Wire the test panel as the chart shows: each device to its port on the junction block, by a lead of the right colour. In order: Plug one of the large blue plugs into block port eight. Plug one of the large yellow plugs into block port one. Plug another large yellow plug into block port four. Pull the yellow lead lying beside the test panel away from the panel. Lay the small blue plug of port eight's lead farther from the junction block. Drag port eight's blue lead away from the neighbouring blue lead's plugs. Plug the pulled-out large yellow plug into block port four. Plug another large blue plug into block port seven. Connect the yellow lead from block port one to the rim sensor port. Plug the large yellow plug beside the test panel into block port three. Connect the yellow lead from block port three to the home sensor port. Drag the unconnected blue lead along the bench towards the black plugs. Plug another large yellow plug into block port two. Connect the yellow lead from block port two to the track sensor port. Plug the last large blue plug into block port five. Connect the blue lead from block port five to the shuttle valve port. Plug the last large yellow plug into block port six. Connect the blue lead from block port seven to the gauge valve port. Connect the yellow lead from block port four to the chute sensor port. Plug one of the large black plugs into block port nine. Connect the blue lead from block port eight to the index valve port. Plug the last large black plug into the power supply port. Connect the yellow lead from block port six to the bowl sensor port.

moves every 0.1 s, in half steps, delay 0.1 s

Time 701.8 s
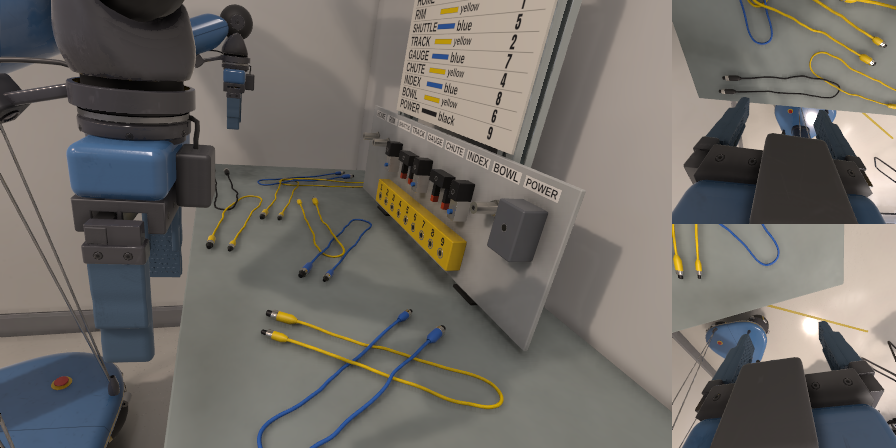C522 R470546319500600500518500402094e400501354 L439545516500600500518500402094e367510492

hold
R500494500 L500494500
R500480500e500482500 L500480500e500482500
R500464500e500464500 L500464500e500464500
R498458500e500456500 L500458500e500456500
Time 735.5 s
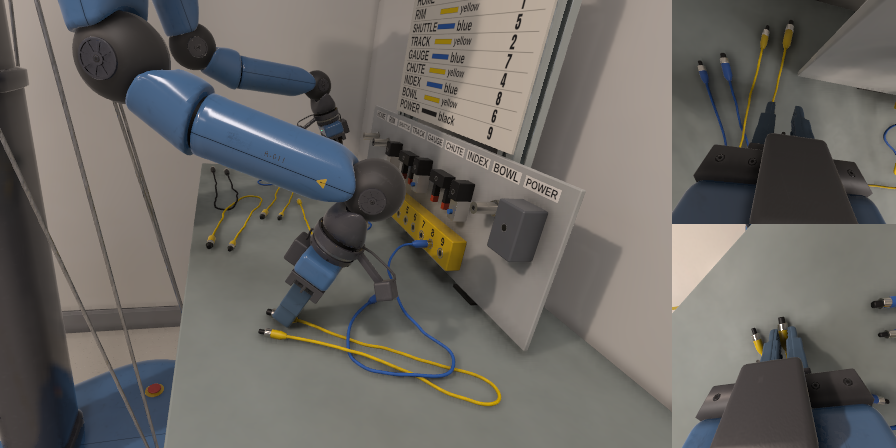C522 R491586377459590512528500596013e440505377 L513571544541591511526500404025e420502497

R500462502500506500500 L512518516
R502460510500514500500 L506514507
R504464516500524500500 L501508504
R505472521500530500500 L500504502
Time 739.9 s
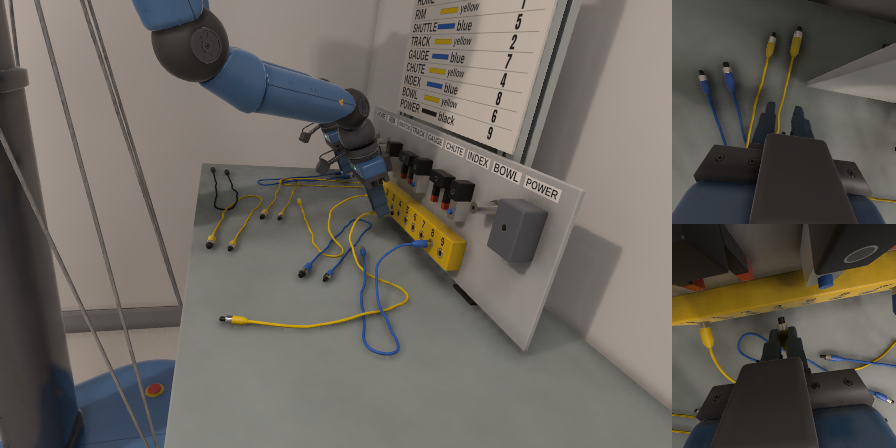C522 R533573461542590511526500404013e451499403 L515575548541591511526500404025e426499501

R515500503
R513498503
R511498502
R509498502
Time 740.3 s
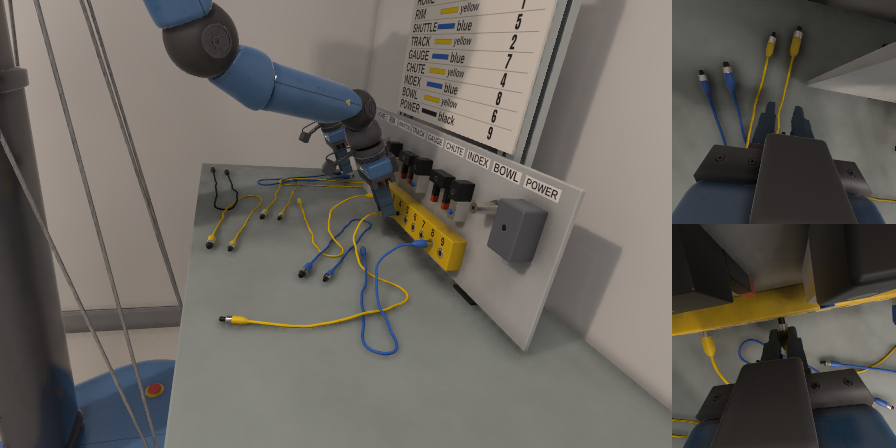C522 R536573462542590511526500404013e454498405 L515575548541591511526500404025e426499501

R507498503 L500500500
hold
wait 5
L502502501
hold
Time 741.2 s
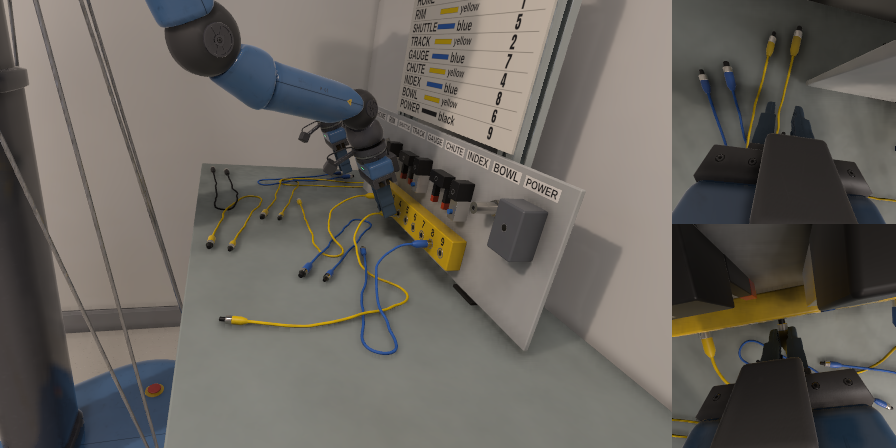C522 R536573462541590511526500404013e454497405 L515575548541591511526500404025e426499501

L502500500
hold
R507500503
R511498504
R515498505
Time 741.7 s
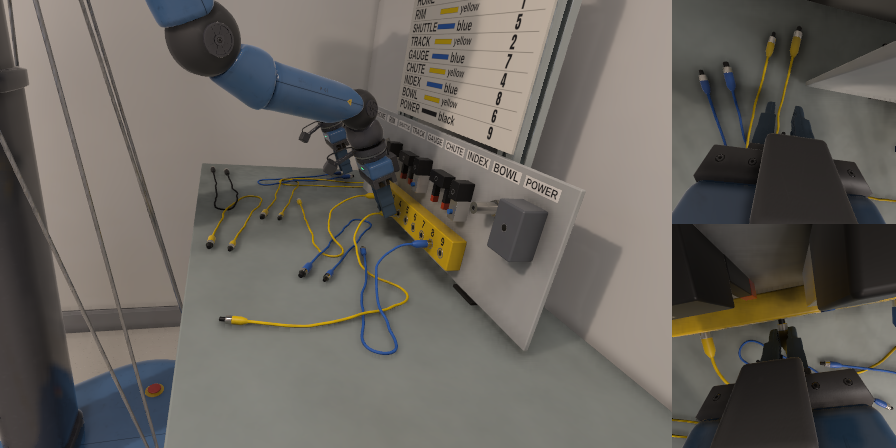C522 R537573462541590511526500404013e454497405 L515575548541591511526500404025e426499501

R520498506
R522498507
R518498506
R507500503
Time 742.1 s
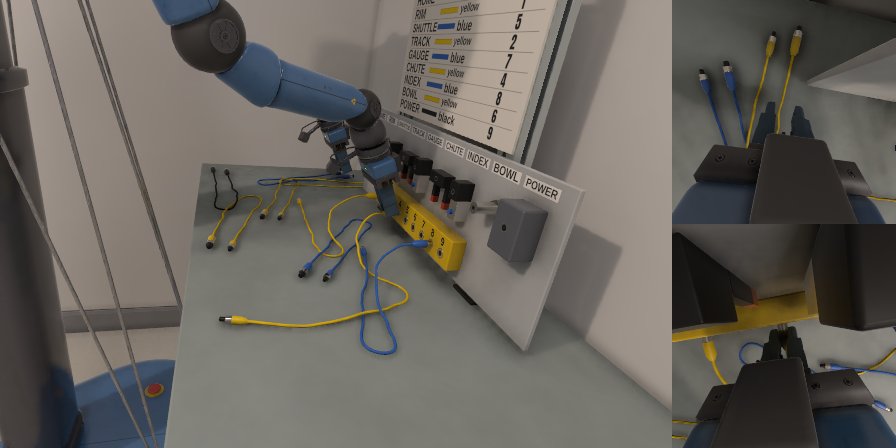C522 R538573462541591511526499404013e456496406 L515575548541591511526500404025e426499501

R500498502
R496498501
R496498499
R496498499502500500500
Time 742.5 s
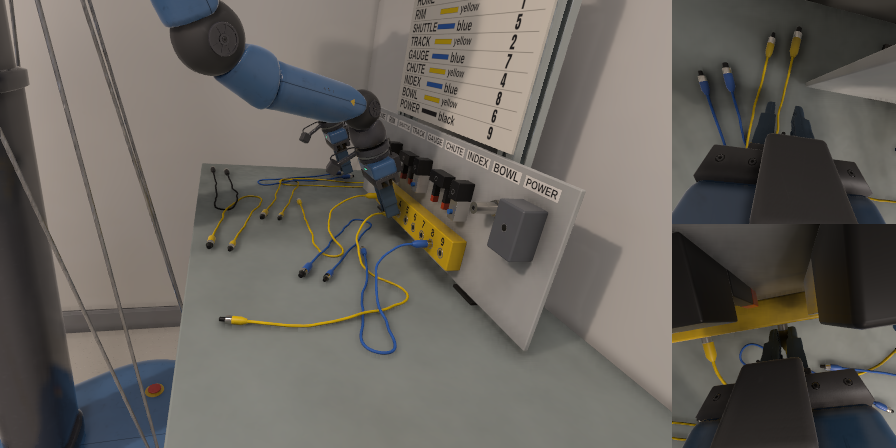C522 R538573462542590511526500404013e455497406 L516575548541591511526500404025e426499501

hold
hold
L498506500500500502500
L499516502499500504495
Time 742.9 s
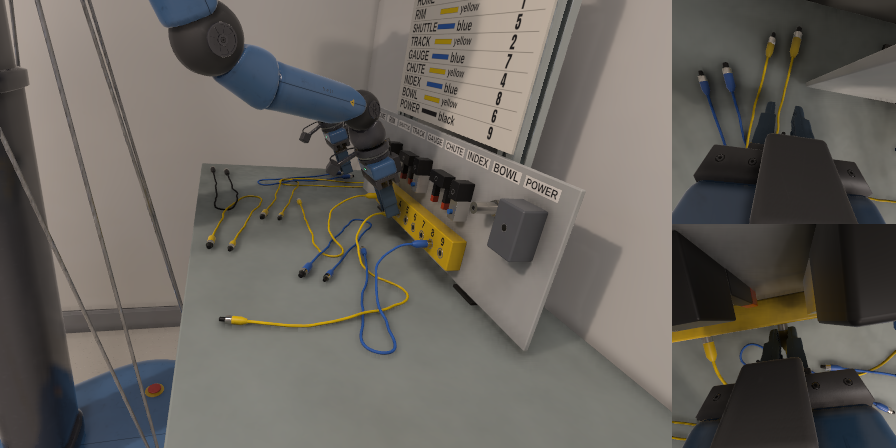C522 R538573462542590512526500404013e455497405 L516575548541591511526500404025e426499501

L501530504498500509500
L501540504497500513500
L498538500
L496528501499500504500
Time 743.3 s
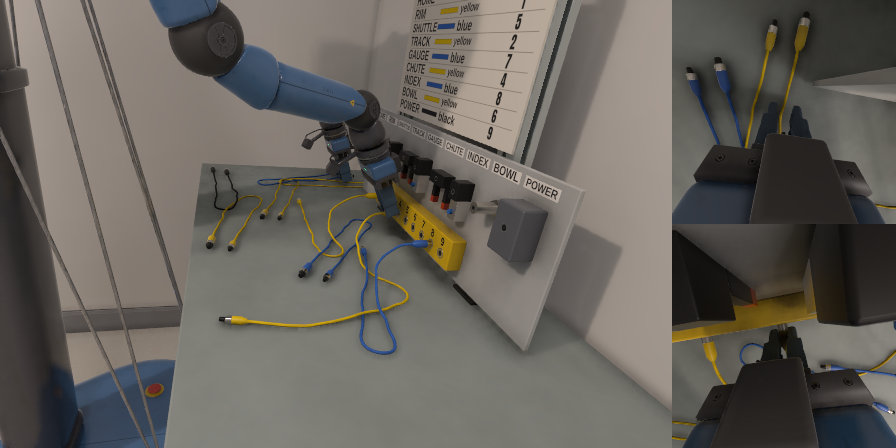C522 R538573462542590512526500404013e455497405 L516583549534594509526500404020e432496505

L496518499
L500508500
hold
hold
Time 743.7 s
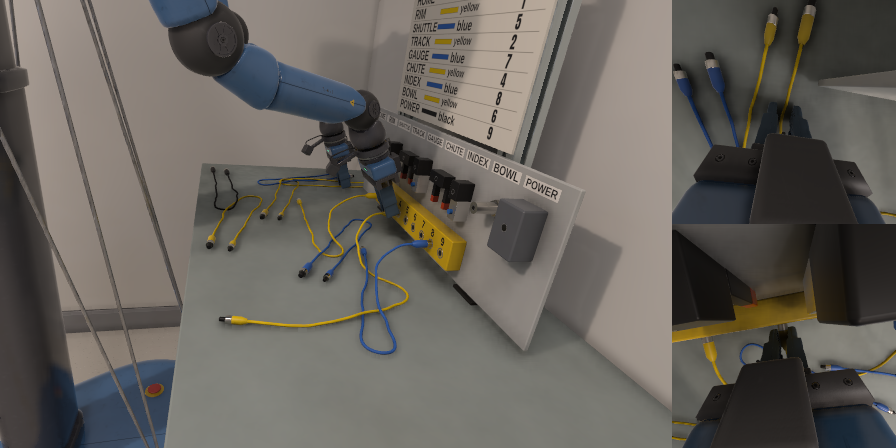C522 R538573462542590512526500404013e455497405 L516587549533594509526500404020e436493507

L498498499500500500479
hold
hold
hold
hold
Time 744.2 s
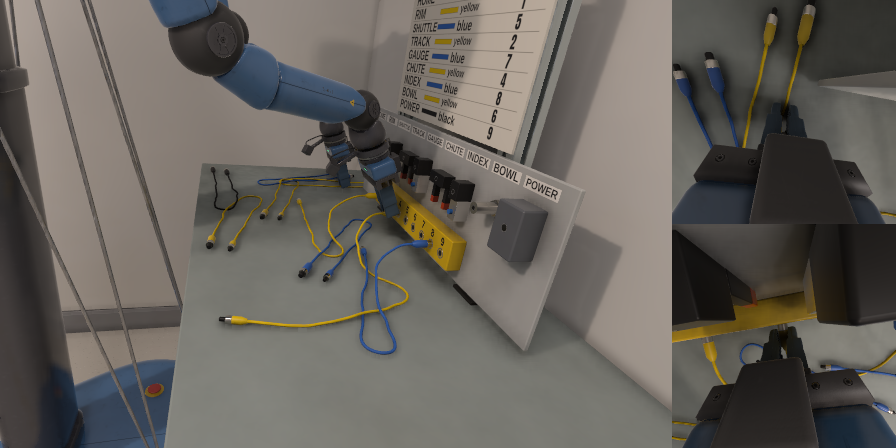C522 R538573462542590512526500404013e455497405 L516587549533594509526500404004e436493507

hold
hold
L498494500
L496488499
L489480496
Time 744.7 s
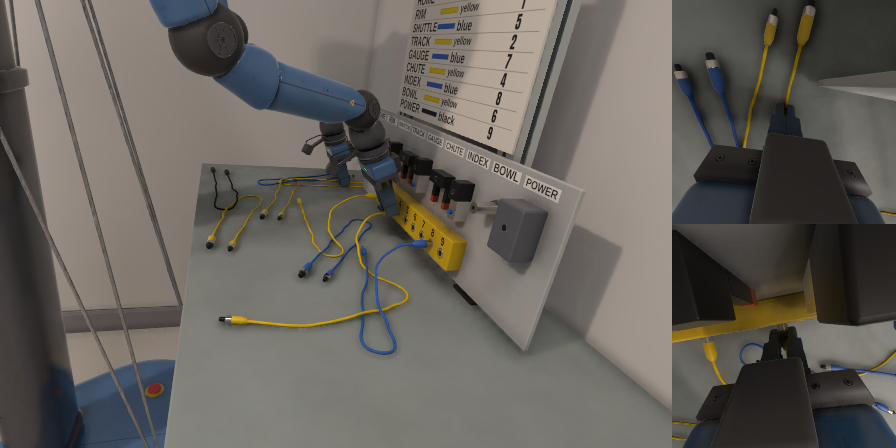C522 R538573462542590512526500404013e455497405 L516586549533594509526500404003e435494507

L476474493
L456478486
L438490480
L428496474
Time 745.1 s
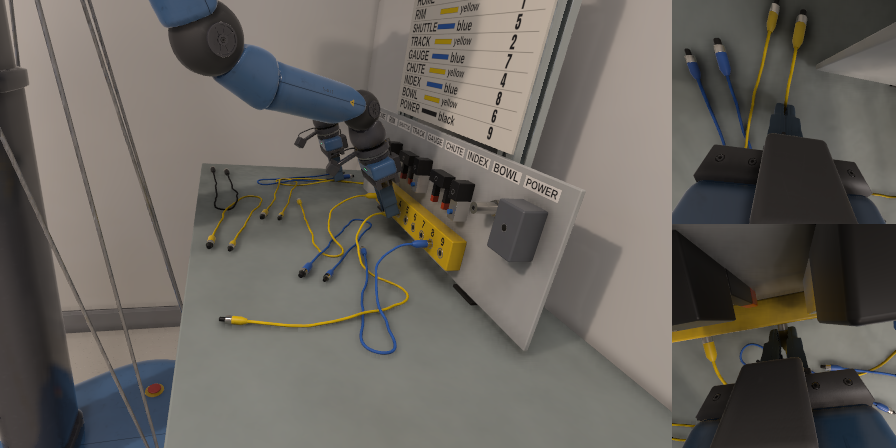C522 R538573462542590512526500404013e455497405 L509582546533594509526500404003e427499502

L429500469
L440504461
L451506456
L468516466
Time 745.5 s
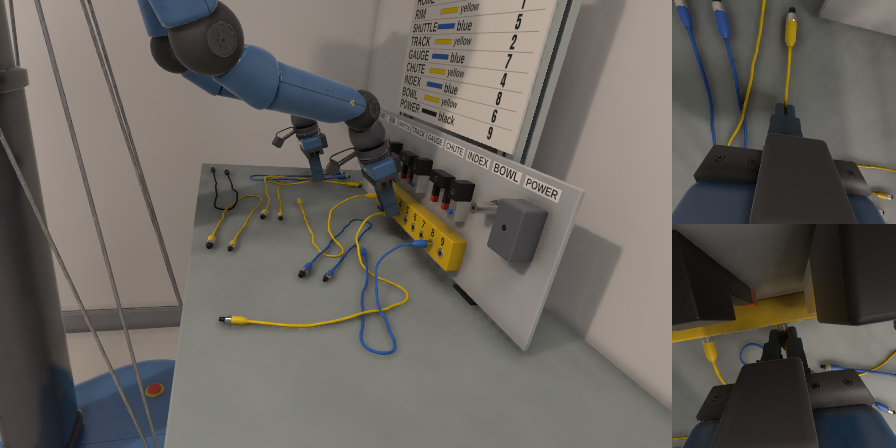C522 R538573462542590512526500404013e455497405 L495582539533594509526500404003e412504493

L483524481
L494522491
L497512497500500500517
hold
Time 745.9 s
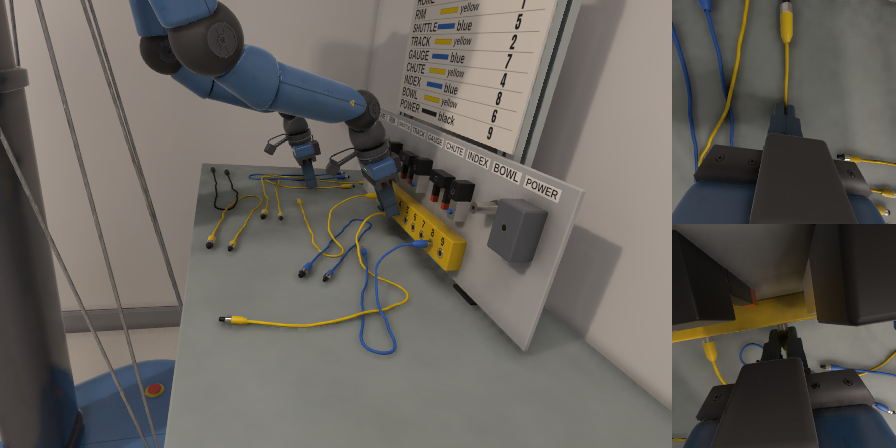C522 R538573462542590512526500404013e455497405 L492586535533594509526500404003e407505490

hold
L498498500
hold
hold
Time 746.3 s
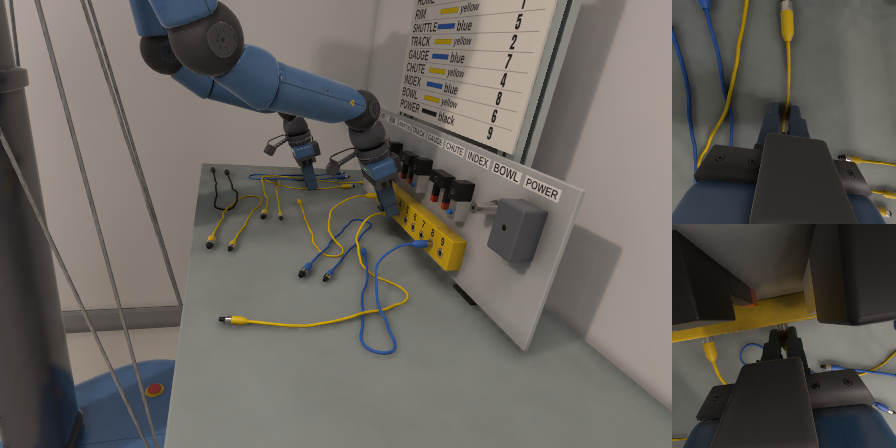C522 R538573462542590512526500404013e455497405 L492587535533594509526500404020e408505490

L498496500
L498488500
L498474499
L500446500
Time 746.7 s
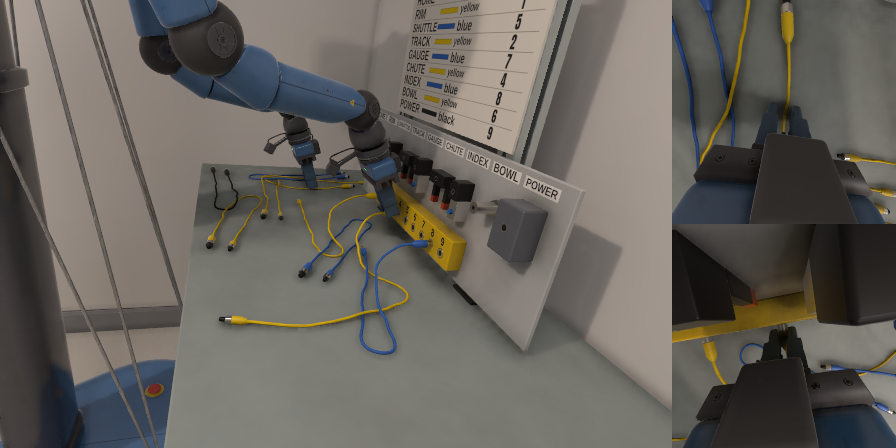C522 R538573462542590512526500404013e455497405 L492585535533594509526500404020e407506490

L500422500
L500414498
L500418498
L500438500
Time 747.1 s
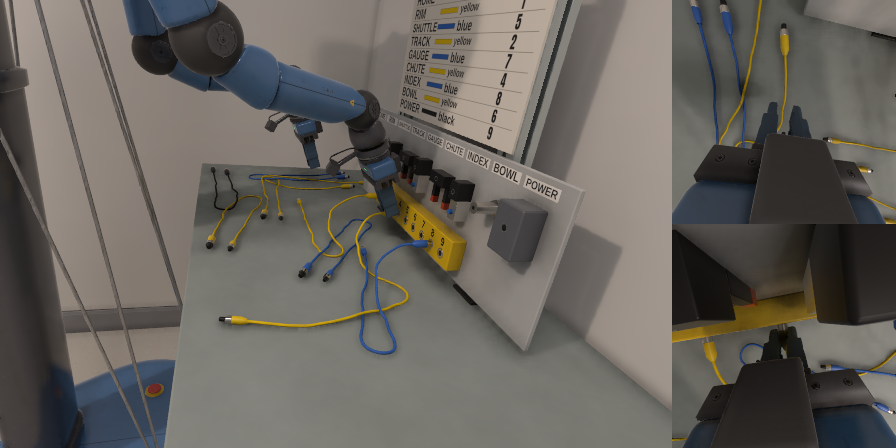C522 R538573462542590512526500404013e455497405 L492566535533594509526500404020e404506488

L498464500
L498484500
hold
hold
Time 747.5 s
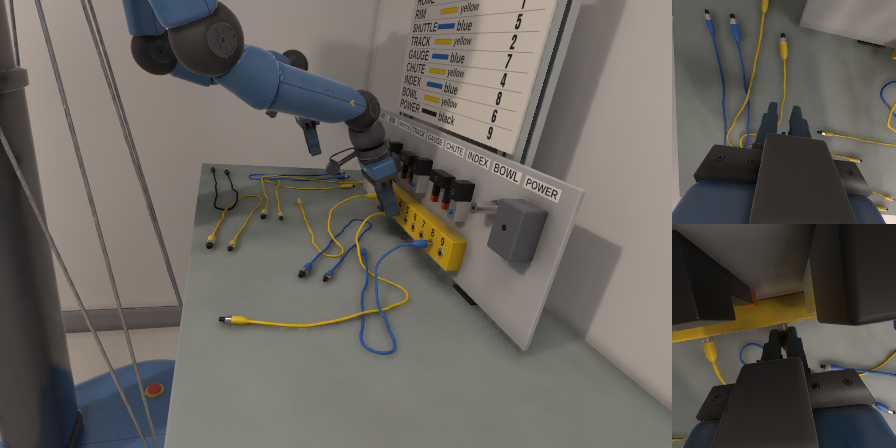C522 R538573462542590512526500404013e455497405 L492562535533594509526500404020e404506488

hold
hold
L498496499
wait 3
R496498499500500500513
hold
hold
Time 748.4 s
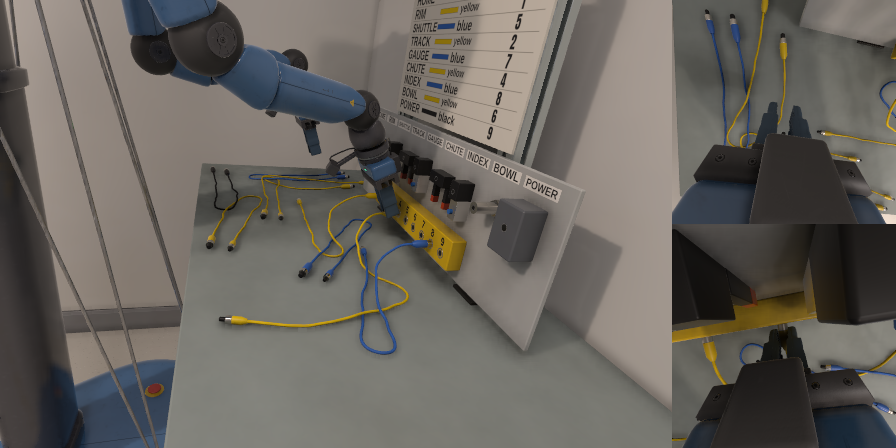C522 R538573462542590512526500404013e455497405 L492561535533594509526500404020e404506488

hold
hold
hold
R500498500 L502500501
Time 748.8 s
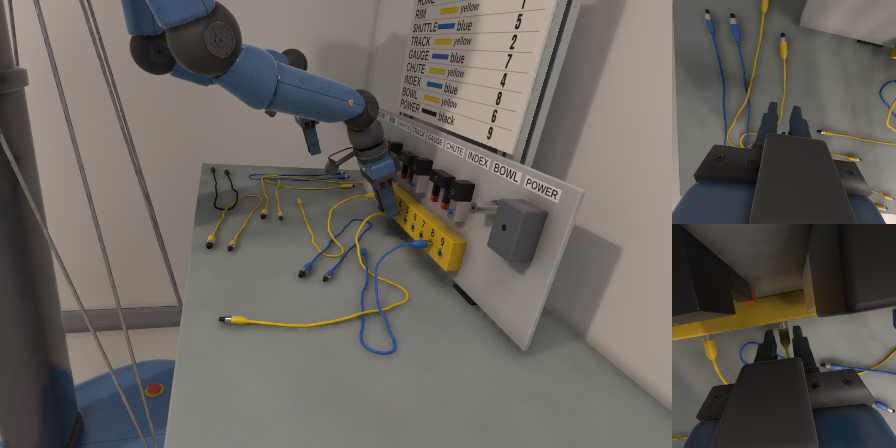C522 R537573462542590512526500404026e455497405 L491561535533594509526500404020e404506488

R498494500 L507502503500498498500
R494484499 L521506510501494498506
R487468495500498500500 L539510516501490496500
R484466491499492502500 L556516522501486494507
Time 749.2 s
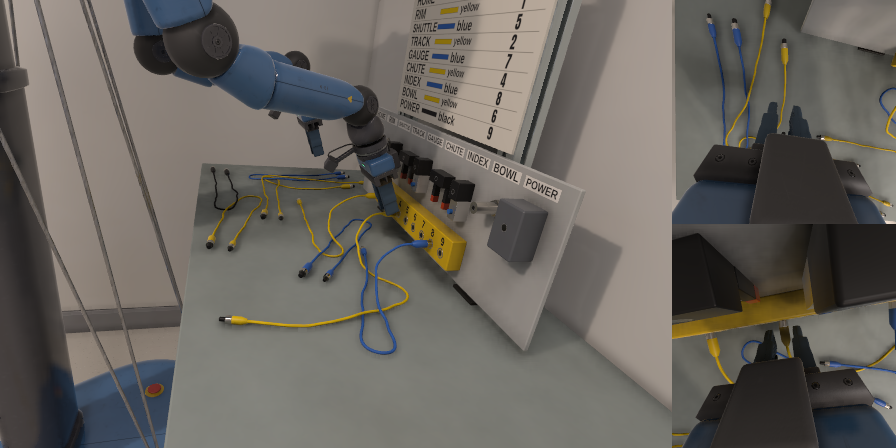C522 R537570462542590512527500404026e454498405 L495562536534594511529500404020e405506489

R485474489497484505500 L570522529503482493500
R488486484497476507500 L575524530503480493500
R490496482498468509500 L568528527503482495500
R489502480496466509500 L552530521503486495500
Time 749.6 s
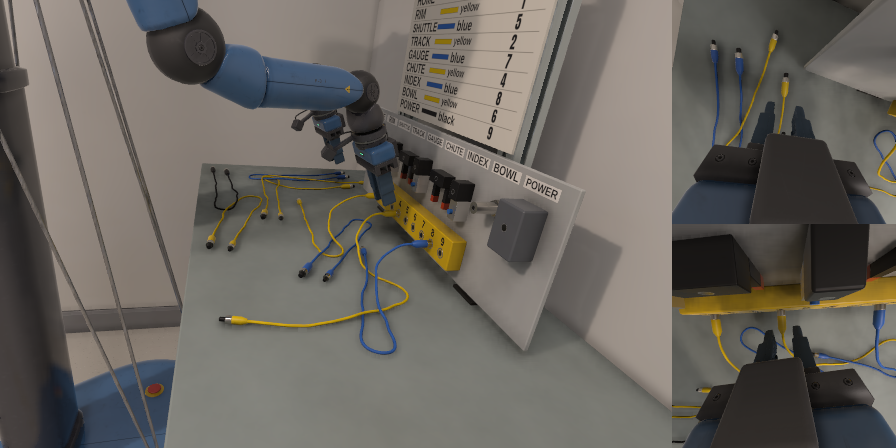C522 R533565459536592516540500408026e450500400 L510568543536592517542500409027e417503495

R489502480496466507500 L536528514503492495500
R487500480496466507500 L521522510501494498500
R487502478494466508500 L509516504
R489502478494466508500 L504510501
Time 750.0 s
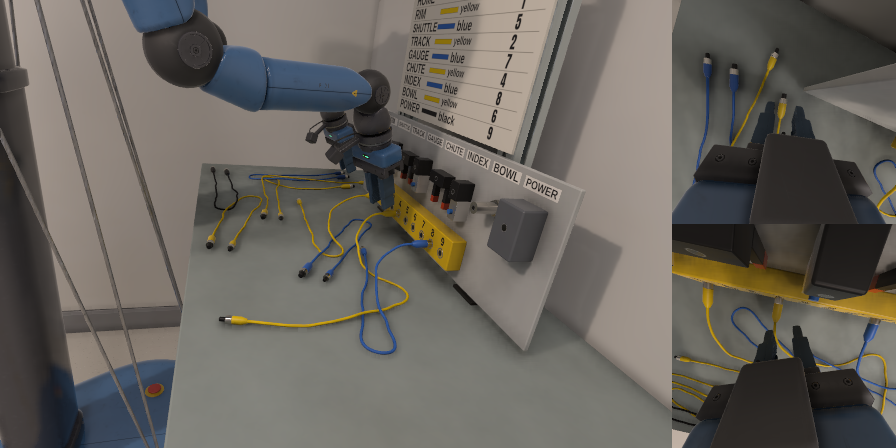C522 R531566454524595521565500424026e450501397 L517574546537591520548500412027e427500499

R489502480494466508500
R489502480493466506500
R489502478493466506500 L500500500
R488502476493466506500
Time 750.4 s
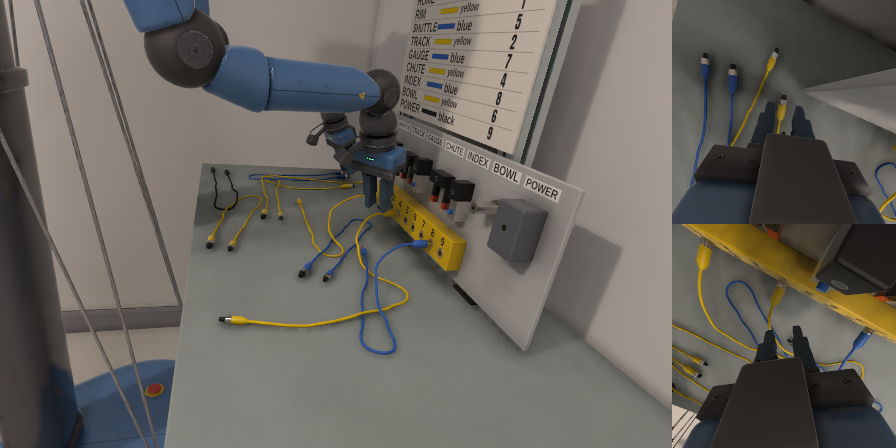C522 R528567449514597522583500444026e452501396 L517575546537591520548500412027e427499499

R489502478491466504500
R491502478491466504500
R491502478493466504500
R491502479492468502500
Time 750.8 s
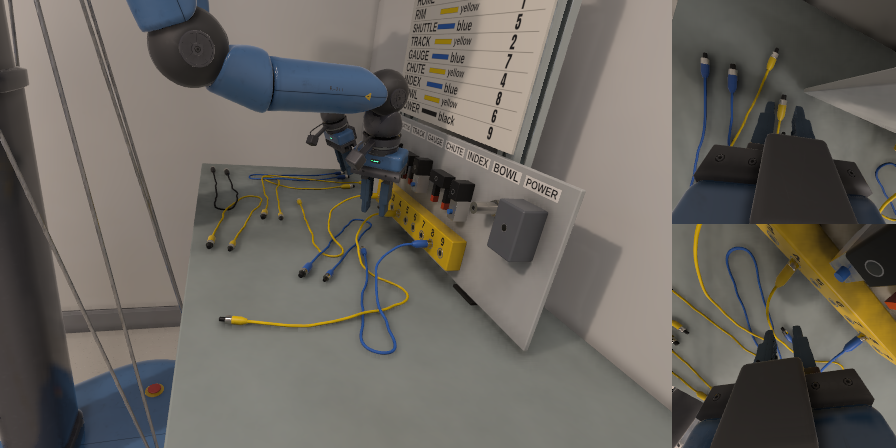C522 R526567444506598518595500468026e453500395 L517575546537591520548500412027e427499499

R491502479492472502500
R491500479492472502500
R492502481492472502500
R494508483492474502500
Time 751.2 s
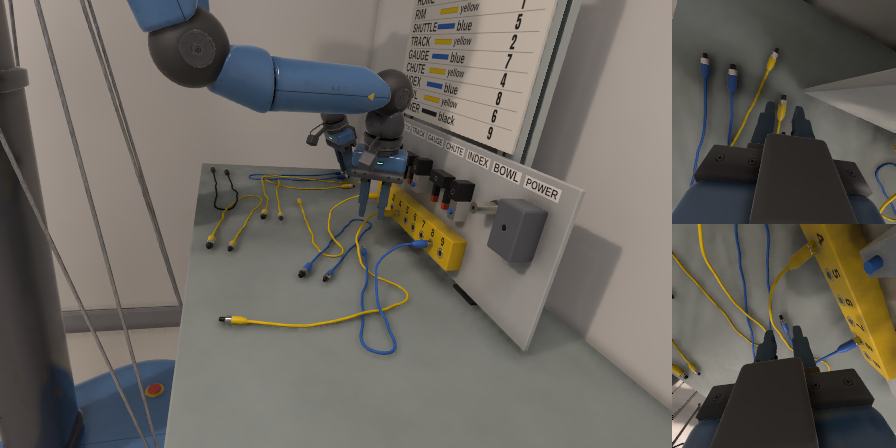C522 R524567440502599514599500487026e453500395 L517575546537591520548500412027e427499499

R494514485494478499500
R495518489496484499500
R496520493496490501500
R499516496
